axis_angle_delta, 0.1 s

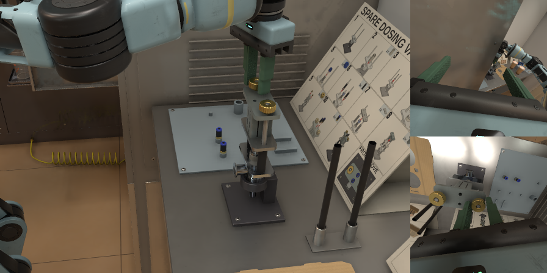R 571 -382 239, 0 0 -100, -19 98 0, 30. L 332 211 547, 70 -70 -14, -70 -71 7, 110. Base. Camera 210 -1063 646, 30 77 -56, 93 -35 2

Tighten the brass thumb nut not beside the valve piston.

right position: 0.0 0.0 0.0; rotation: 0.02 -0.02 -1.00 0.2; gripper: 0.0
base: 0.0 0.0 0.0
